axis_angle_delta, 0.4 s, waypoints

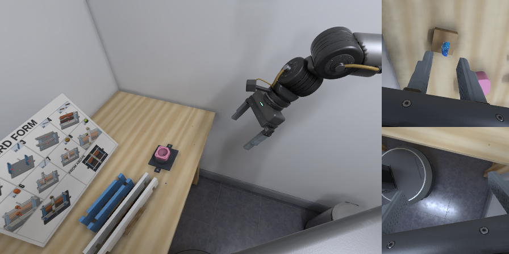R 435 -263 255, 6 50 -87, 99 -11 0, 110. L -27 779 104, 0 0 -100, -75 -66 0, 33. Base. Head -14 49. Camera 126 -20 682, 64 -16 -75, -25 -97 0

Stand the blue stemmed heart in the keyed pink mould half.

right position: 0.0 0.1 0.0
left position: -0.1 0.2 -1.0; gripper: 3.0
head: 0.1 0.0
